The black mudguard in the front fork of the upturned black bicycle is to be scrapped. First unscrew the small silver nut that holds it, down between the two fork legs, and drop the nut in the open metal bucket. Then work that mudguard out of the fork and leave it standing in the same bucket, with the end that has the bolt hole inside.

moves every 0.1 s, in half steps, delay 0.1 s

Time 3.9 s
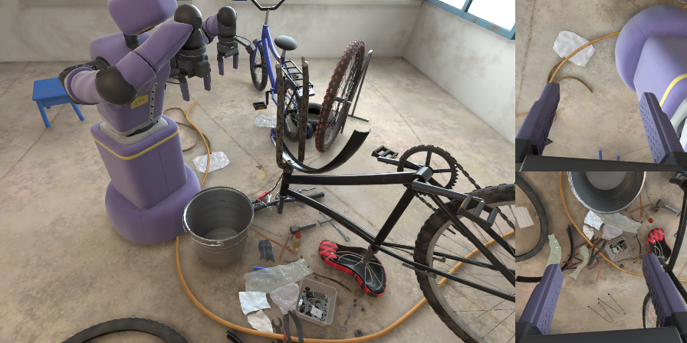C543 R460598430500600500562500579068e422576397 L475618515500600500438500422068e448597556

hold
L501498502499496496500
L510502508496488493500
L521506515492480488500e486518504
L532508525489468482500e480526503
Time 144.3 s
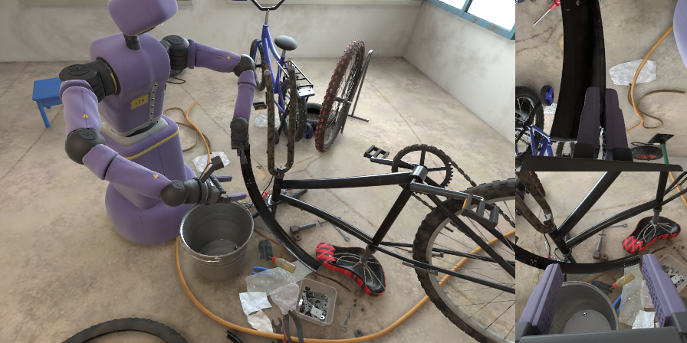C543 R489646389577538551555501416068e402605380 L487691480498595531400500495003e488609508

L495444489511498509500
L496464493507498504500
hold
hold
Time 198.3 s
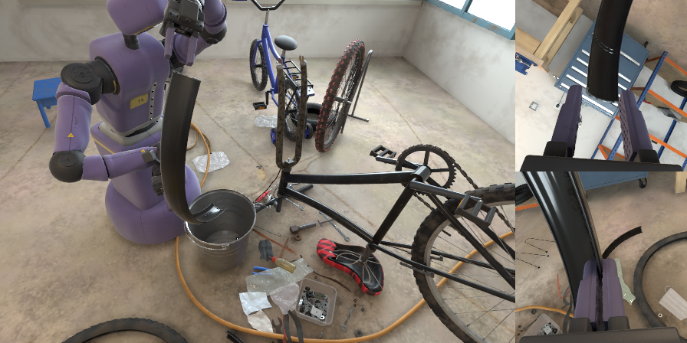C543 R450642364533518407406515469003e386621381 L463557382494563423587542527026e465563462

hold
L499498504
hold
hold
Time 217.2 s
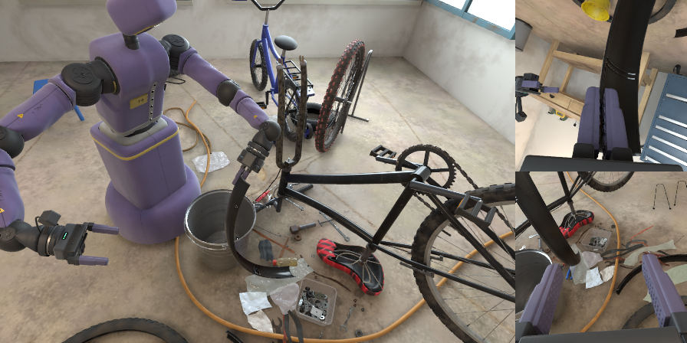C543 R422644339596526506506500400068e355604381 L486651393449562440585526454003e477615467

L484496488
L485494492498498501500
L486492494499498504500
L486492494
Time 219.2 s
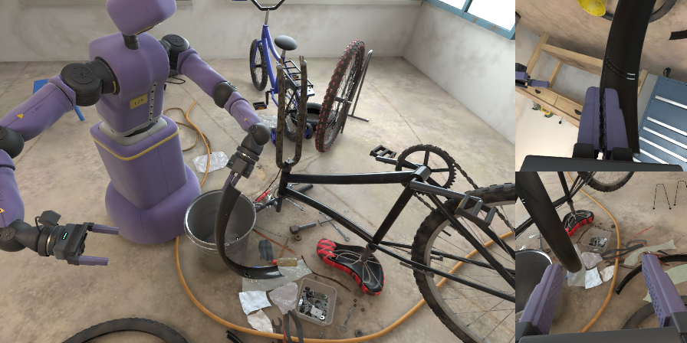C543 R422644339596526506506500400068e355604381 L481649386452563439587531463003e475615464

L501496510
L501496510501498504500
L503498512
L503498512503498503500
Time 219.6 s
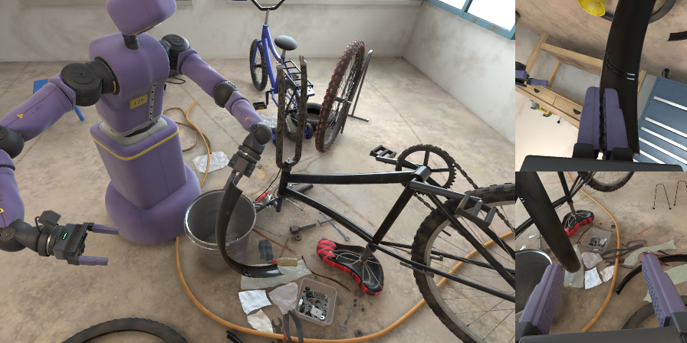C543 R422644339596526506506500400068e355604381 L482649387451562439587532463003e475615464

L503496512
L501496512501498504500
L501494512
L501494512501498502500
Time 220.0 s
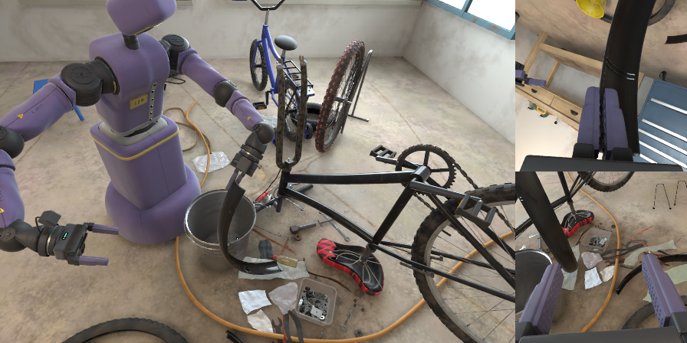C543 R422644339596526506506500400068e355604381 L483649388451563439587533465003e476614465

L503496512
L503496512
L501496510500498500500
L498496509
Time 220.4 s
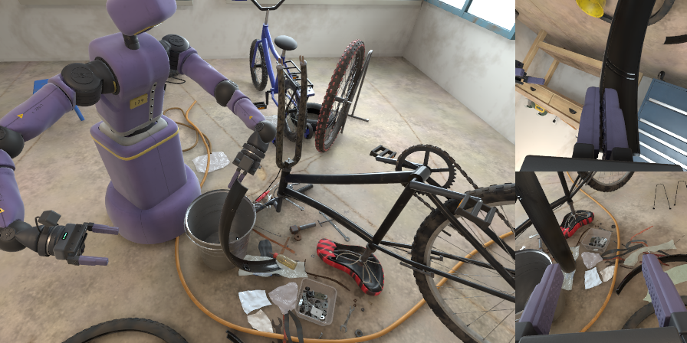C543 R422644339596526506506500400068e355604381 L485649389451562439587534465003e476614466

hold
hold
L497496505500500500500
hold
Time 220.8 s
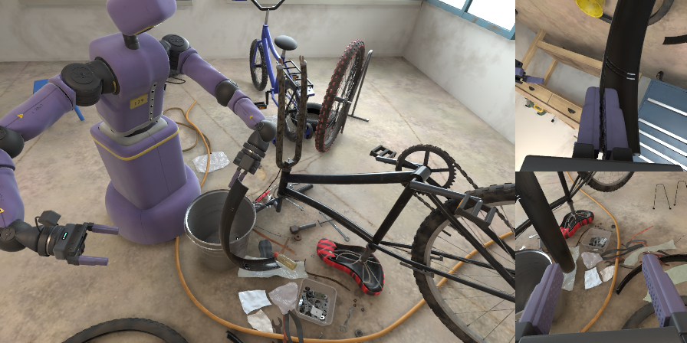C543 R422644339596526506506500400068e355604381 L485649390452563439587535466003e477615466

hold
hold
hold
L491498506499504498500
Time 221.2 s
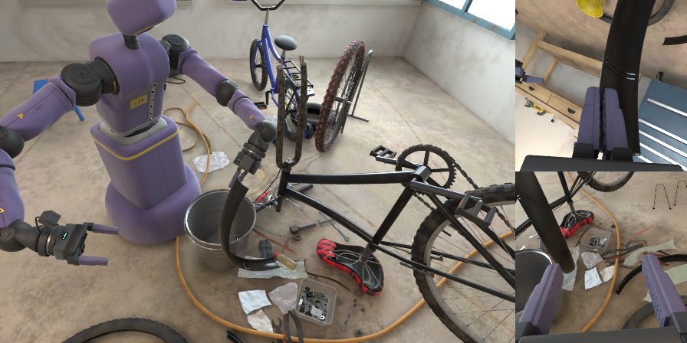C543 R422644339596526506506500400068e355604381 L485649390451563439587535466003e477614466

L485498506499508498500
L481498507499508498500
L481498507498508499500
L486498508498508499500
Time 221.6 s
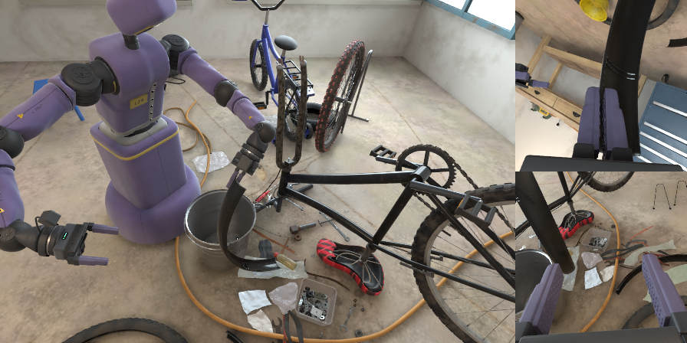C543 R422644339596526506506500400068e355604381 L482649390449563442586534462003e476615466

L489496505
L493496504498502499500
L493498504498502499500
L493498504498502499500
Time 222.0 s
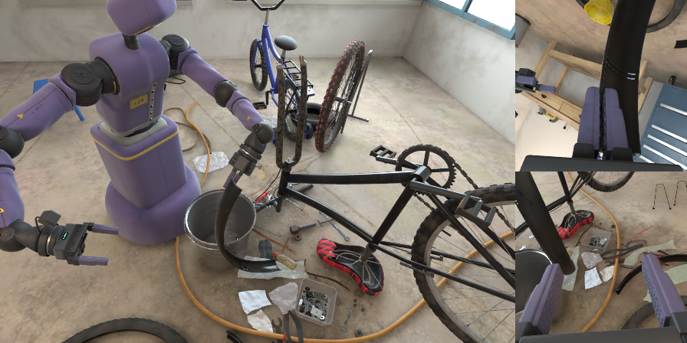C543 R422644339596526506506500400068e355604381 L481650390448564443585533459003e476615465

L495496504496502499500
hold
L495496505
hold
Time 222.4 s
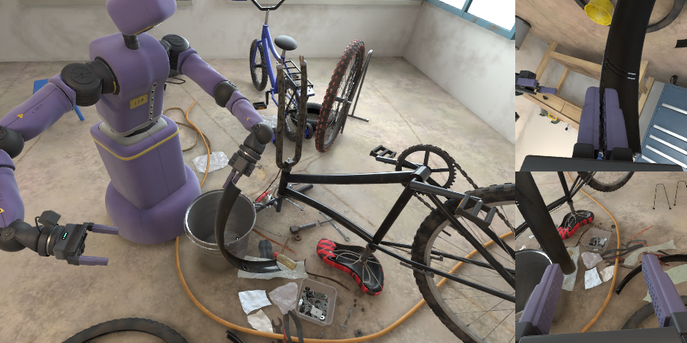C543 R422644339596526506506500400068e355604381 L481650390448564443585532458003e476615465

hold
hold
L497492505496502501500
L500488506
L500488506496502499500
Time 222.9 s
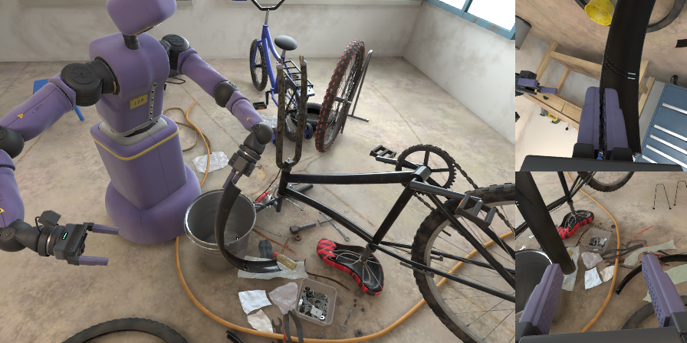C543 R422644339596526506506500400068e355604381 L481650390447563443585532457003e476614465

L498492509495504497500
L498496509495504497500
L500500508497504497500
L501502510497504497500
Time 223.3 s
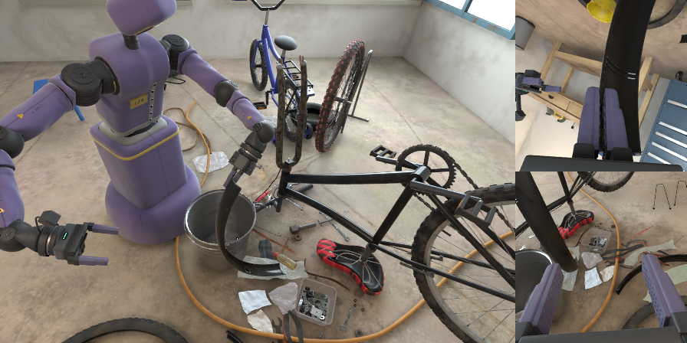C543 R422644339596526506506500400068e355604381 L481649390447562443584530455003e476614465

L499500511496504495500
L501500510497502497500
L501502510495502497500
L501502510495502497500
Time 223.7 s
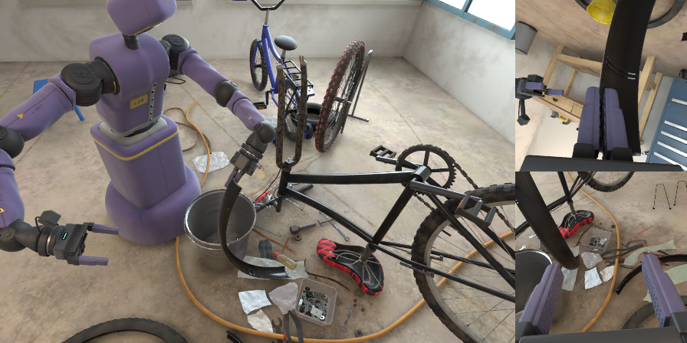C543 R422644339596526506506500400068e355604381 L482650391447563443584526452003e476615466

L503500512499502496500
L504500514499502496500
L504498514
L504498514
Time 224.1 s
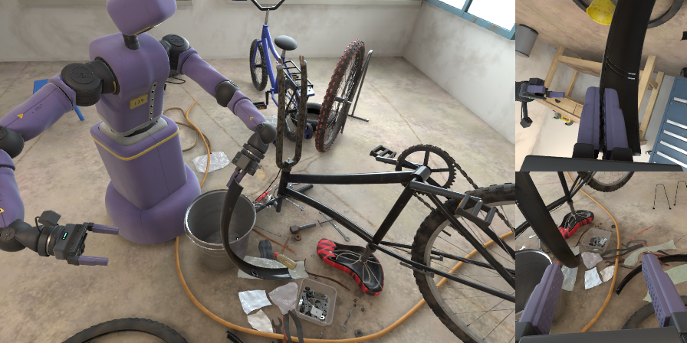C543 R422644339596526506506500400068e355604381 L484651393448563443583523450003e477616467

L504498514
L505498511
L505498511499500498500
L503496512
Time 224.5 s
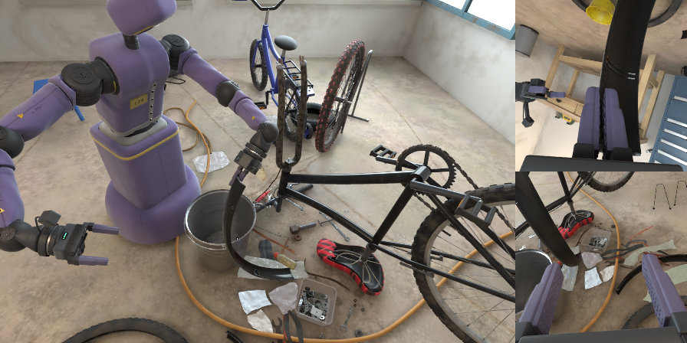C543 R422644339596526506506500400068e355604381 L485652394448563442583523450003e477615468

L504496514
L504496514
L504496514
L503496512
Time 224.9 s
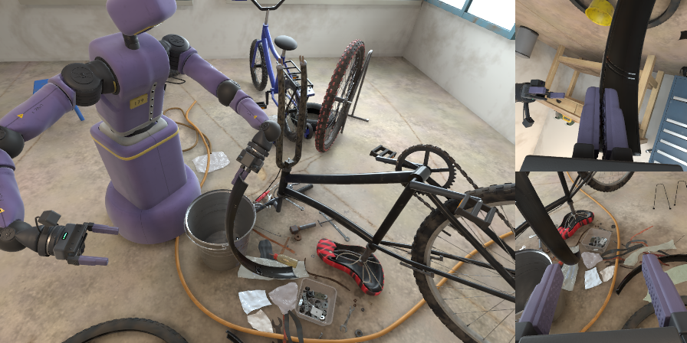C543 R422644339596526506506500400068e355604381 L487652396448563443583523450003e478615469

L503496512
L503496512
L503498512
L501496510
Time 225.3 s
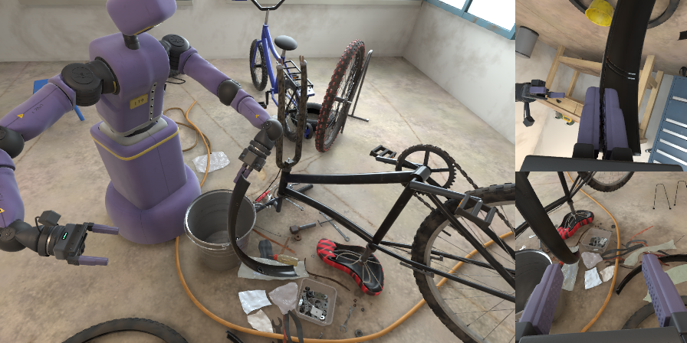C543 R422644339596526506506500400068e355604381 L488652397448563443583523450003e479615469

hold
hold
hold
L503496503500496500500
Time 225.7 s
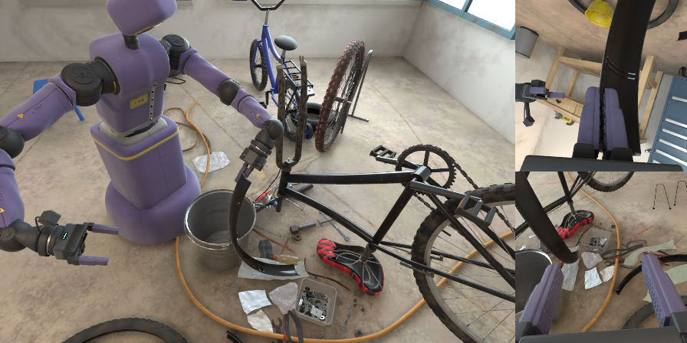C543 R422644339596526506506500400068e355604381 L489652398448563443583523450003e479615470

L509496502500492500500
L511496501500490500500
L511496503498490501500
L509494504498492501500
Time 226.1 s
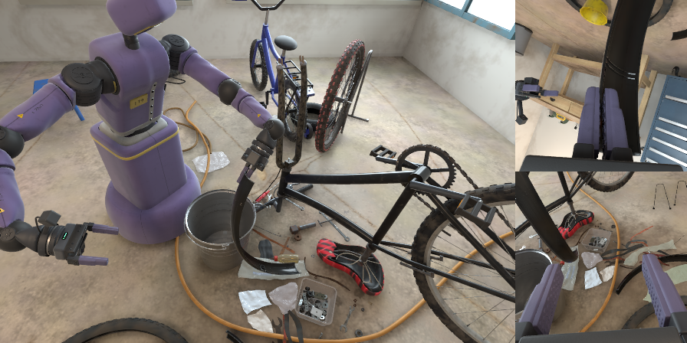C543 R422644339596526506506500400068e355604381 L491652397450563441585524454003e479615469

L509492504500492500500
L509492504500490500500
L507494504498492501500
L507494504498492501500
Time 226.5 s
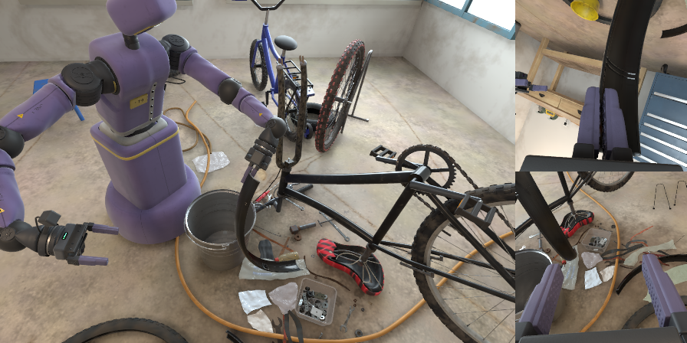C543 R422644339596526506506500400068e355604381 L494651397454563438588524460003e479614470

L507492504498492501500
L507492504498492501500
L507492504498492501500
L507494504500492500500
